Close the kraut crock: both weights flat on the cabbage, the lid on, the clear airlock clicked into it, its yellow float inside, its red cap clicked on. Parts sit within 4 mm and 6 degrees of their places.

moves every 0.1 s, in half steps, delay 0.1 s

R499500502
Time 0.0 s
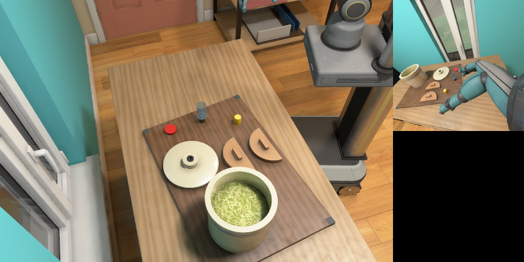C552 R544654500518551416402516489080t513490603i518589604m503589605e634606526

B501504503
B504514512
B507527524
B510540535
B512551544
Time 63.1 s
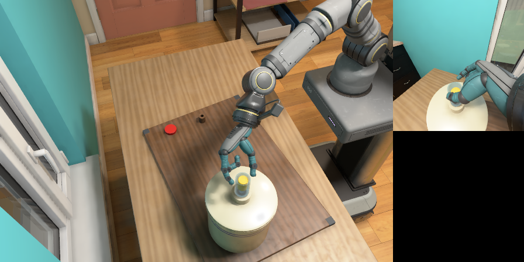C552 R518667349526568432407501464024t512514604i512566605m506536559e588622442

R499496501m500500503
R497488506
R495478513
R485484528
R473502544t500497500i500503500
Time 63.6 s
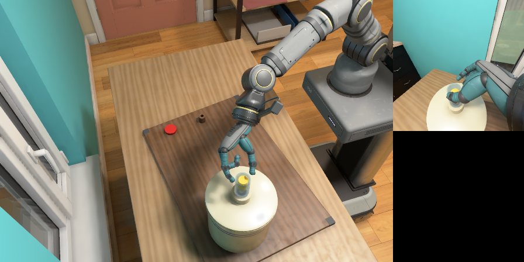C552 R517665350527568432407501464022t513515604i512564605m506536562e588621442

R455528569t500491500i500509500
R444546587t500488500i500512500
R437558602
R433562608e462516535
R432566609
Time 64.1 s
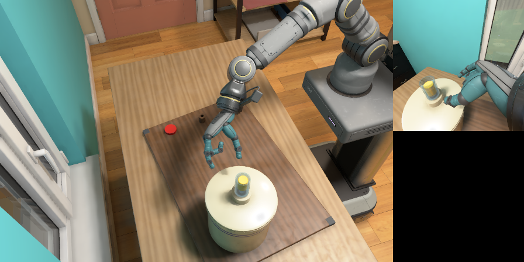C552 R508672365526568432407501464039t512504604i512575605m506536563e584622448

R432566609
R433568608497506500500
R435568609497510500500
R438570609496518498500
R439570611496522498500
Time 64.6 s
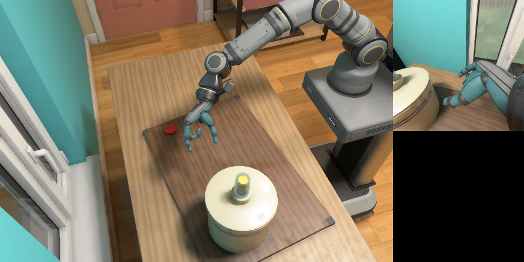C552 R494686387524568430405500467040t512503604i512576605m506536563e576627455

R440572609496524498500
R440572609494526500500
R440572609494526500500
R443572610494526500500
R445574608494526500500
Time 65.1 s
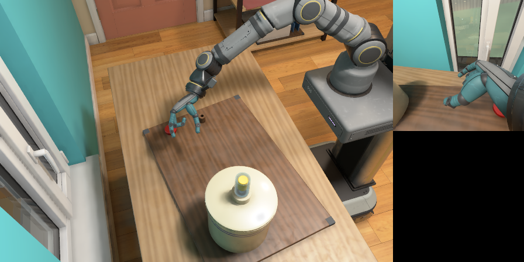C552 R481700410512565425401500484040t512503604i512576605m506536563e569634465

R446574610496526501500
R448574608496526501500
R451574606496524501500
R461564590497518500500
R470552571497512500500
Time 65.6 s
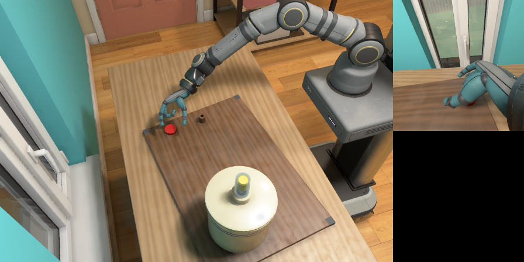C552 R470716432499562421400500501040t512503604i512576605m506536563e563645474

R481532545
R489518524
hold
hold
hold
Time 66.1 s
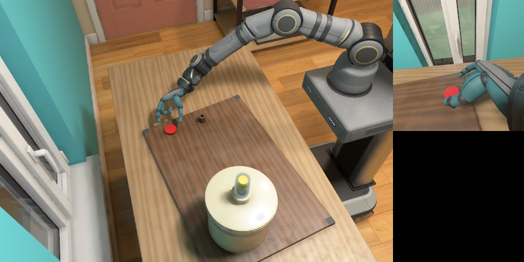C552 R467721439496561421400500505040t512503604i512576605m506536563e561652477

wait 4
R501500499
hold
hold
hold
R502516493
R501532486501500499500e492520488
R501540483e492524486
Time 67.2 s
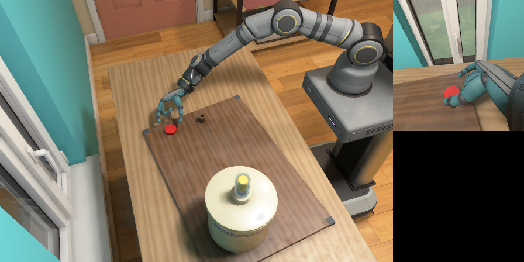C552 R467722439496561421400500505040t512503604i512576605m506536563e561653477

R501534486t500505500i500496500
R500522492t500510500i500490500
R500512494t500513500i500486500
R500506497t500511500i500487500
Rt500510500i500488500
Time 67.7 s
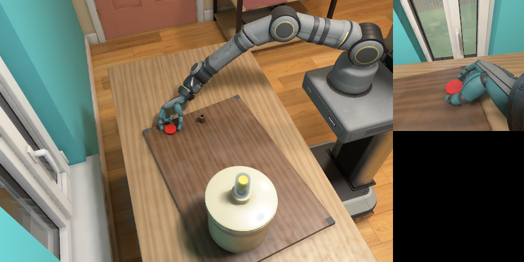C552 R467728436496562421400500505028t512511604i512567605m506536563e559657475

Rt501498500i501498500
Rt501505500i502493499m500500498
Rt501511498i502487497m500500497
Rt500515497i501485496
R500492500t500518496i501483496m500500497
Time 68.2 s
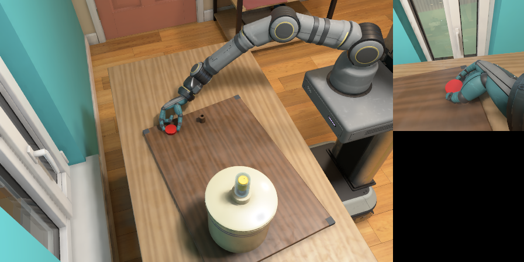C552 R467728436496562421400500505023t513513605i513562605m506536561e559657475

R500484500m500500497
R500468500
R500454500i503483496m500500497
R500446500t501515497i502485496
R500448500
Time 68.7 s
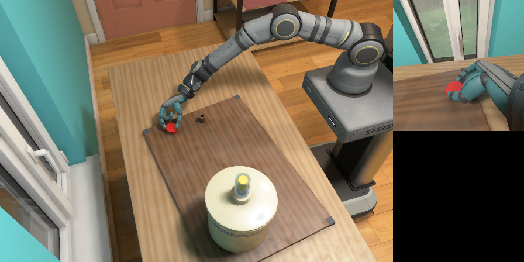C552 R467724436496562421400500505017t512517604i512558605m506536557e560654475

R500462500t503515497m500500498
R500478500
hold
Rt502517496i502487497m500501499
hold
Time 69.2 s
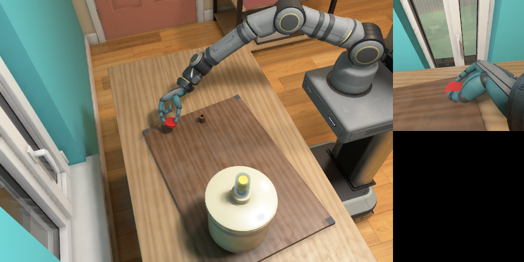C552 R467717436496562421400500505018t513516604i512557604m506536554e561649475

hold
R502480487
R506460468
R514434441500496500500
R523418422501492499500
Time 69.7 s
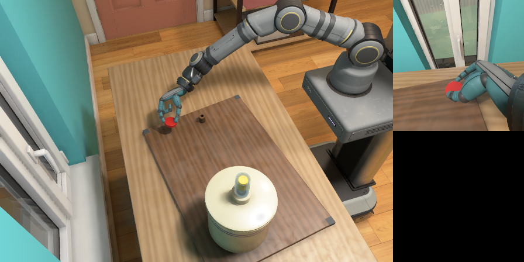C552 R467715434496562421400501505018t513516604i512557605m506537553e562647474

R532408408501490499500
R541406403502488496500
R548408399502488496500
R554410399502486496500
R556412399502486496500
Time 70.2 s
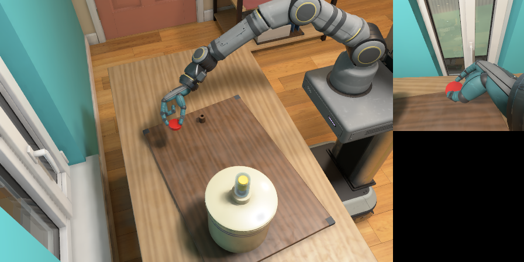C552 R474698416502562422400502499018t513516604i512557605m506537553e568635466

R559414399502486496500
R561418398502488496500
R562420396502488496500
R565422396502488496500t500509498i502491497m500501499
R566424395502486496500t499504500i500496499
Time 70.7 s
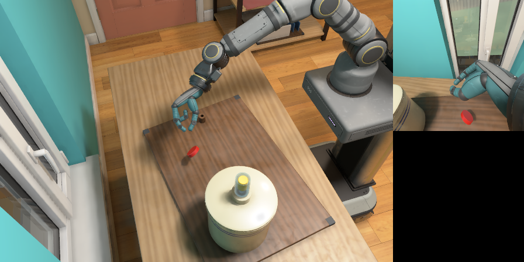C552 R486680395511563423401505490000t515531601i514546602m506537553e577625457

R568428394502486496500t498491504i498512504m500499507
R569432392502486496500
R571440391502488496500
R575446390503488497500t500496501
R577458388501488499500t500498500i500501500m499500502
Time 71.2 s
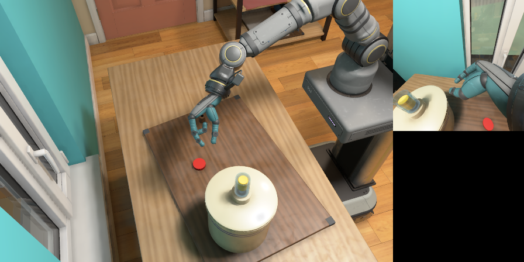C552 R500666373520564425402508481008t513525604i513555605m506536559e585621449

R575472390501490499500
R563490406500492497500m500500502
R550504427
R530508459
R515506481
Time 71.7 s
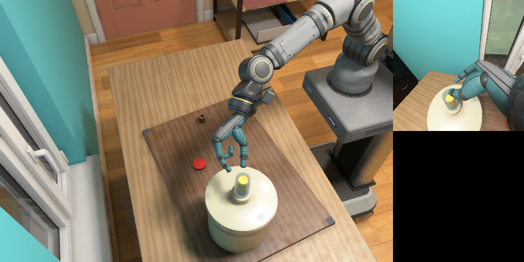C552 R515661351525564428404510475010t513523604i513556605m505536562e589621441

hold
hold
R500500500
hold
hold
R489498521t500494500i500505500
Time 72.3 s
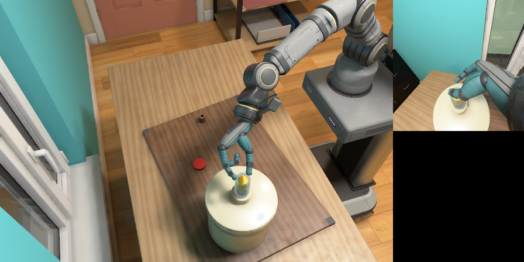C552 R517662349526564428404510474010t513523604i513556605m506536562e590621440

R477498543t500488500i500511500
R463510572t500484500i500516500
R453528590499500501500t500484500i500515500
R449552598500500503500
R449568598500500506500e473504539
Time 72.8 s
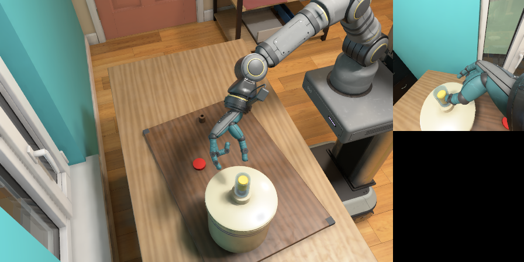C552 R511664360525564428404509474035t513507605i513573606m506536562e588620444

R452584593500500506500t500498500e467510536
R456594587500500506500i500501500e462518532
R459602582500500506500
R461606579500500506500
R463608575500500506500
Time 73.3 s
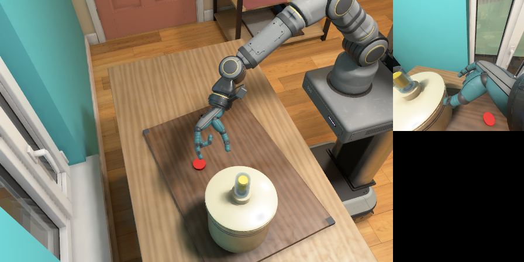C552 R502683378523565428403506474040t513503605i513575605m506536562e581622452

R466610572500500506500
R466612569498500507500
R468612568
R470612568498500504500
R472606564498500504500
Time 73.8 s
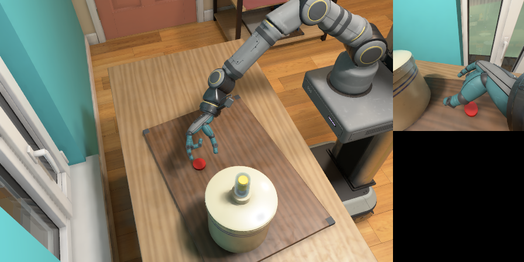C552 R495703391521565427403502474040t513503605i513576605m506536562e570632460

R478590556
R481568545500500503500
R487542531
R494520517
hold
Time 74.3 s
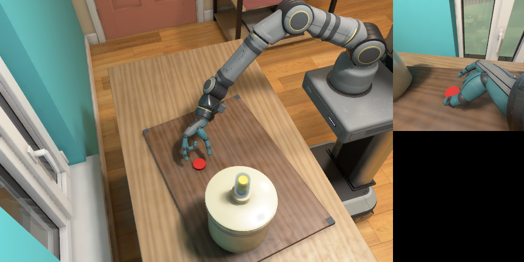C552 R490721402520565427403500474040t513503605i513576605m506536562e563643466

hold
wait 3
R502516493
R503532486
R505540485
R502534487
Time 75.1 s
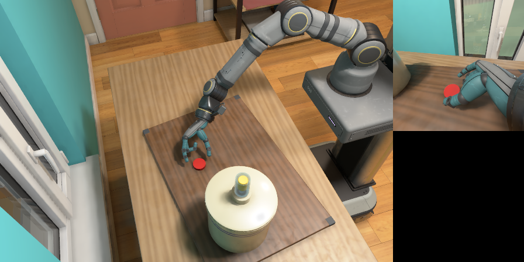C552 R491724402520566427403500474040t513503605i513576605m506536562e562645466

R502524493
R502514496
hold
hold
Rt500502500i500498500
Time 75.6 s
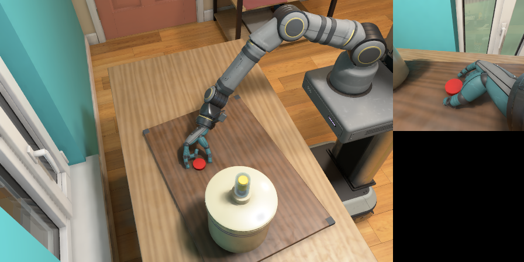C552 R491729400519566427403500474040t513503605i513576605m506536562e561649466

Rt500507500i500492500
Rt500511500i500489500
Rt499511500i500488500
Rt499509500i500489500
Rt499509500i500488500
Rt499509500i499494500
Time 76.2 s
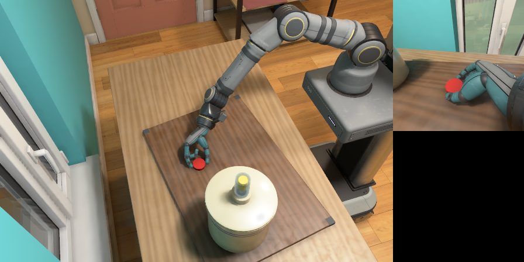C552 R491729400519566427403500474024t514513605i513564606m506536562e561649466

Rt499501499i500497499
R500500500t500505499i501492498m500500498
R500494500t500509498i501487497m500500497
R500484500t500510498
R500468500t500511498m500500497
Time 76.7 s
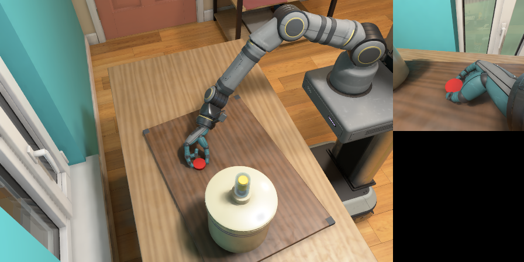C552 R491729400519566427403500474023t513514605i513562605m506536560e561649466

R500454500t500507499i501493499m500500497
R500448500t500506499i501494499
R500448500m500500497
R500462500
Rm500501499
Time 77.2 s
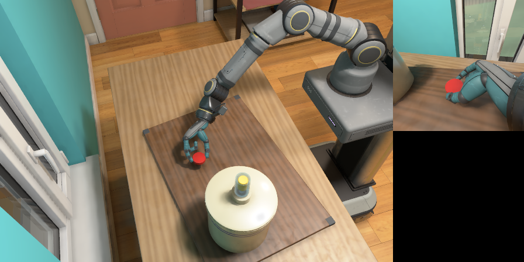C552 R491720400519566427403500474023t513513604i513561605m506536556e563643465

R499490501
R499496501
hold
hold
R505480493
R508460485
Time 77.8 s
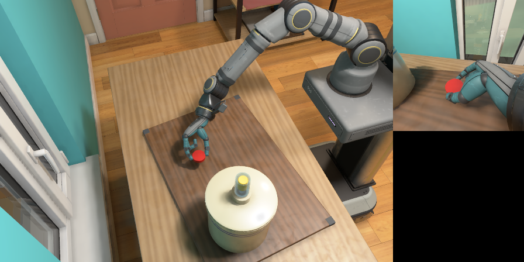C552 R491718400519566427403500474024t513513604i513561605m506537555e564641465

R515428469
R519408458
R523392449
R525386447
R528384442
